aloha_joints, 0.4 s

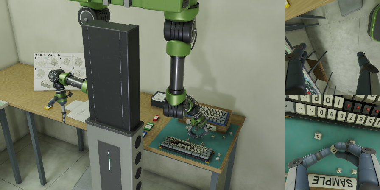R joints -8 -8 79 -42 -72 -82, 394 -248 830, 0 0 -100, -25 97 0, 10, tips 0 -13 129, 12 14 131, -12 13 130. L joints 91 -14 112 -13 -115 -18, 46 524 976, -4 36 -93, -27 -90 -33, 126, tips 0 75 145, 12 -74 147, -12 -74 147. Torso joints 833. Base. Camera -1126 -686 1933, 78 42 -47, 47 -88 0
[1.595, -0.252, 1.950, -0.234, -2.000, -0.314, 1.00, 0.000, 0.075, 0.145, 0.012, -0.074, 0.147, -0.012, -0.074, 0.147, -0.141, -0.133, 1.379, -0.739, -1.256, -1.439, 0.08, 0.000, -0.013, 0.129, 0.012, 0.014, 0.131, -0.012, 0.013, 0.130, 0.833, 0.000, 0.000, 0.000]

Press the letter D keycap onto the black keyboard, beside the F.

[1.595, -0.252, 1.950, -0.234, -2.000, -0.314, 1.00, 0.000, 0.075, 0.145, 0.012, -0.074, 0.147, -0.012, -0.074, 0.147, -0.116, -0.055, 1.347, -0.631, -1.582, -1.121, 0.00, 0.000, -0.011, 0.127, 0.012, 0.010, 0.130, -0.012, 0.010, 0.129, 0.833, 0.000, 0.000, 0.000]
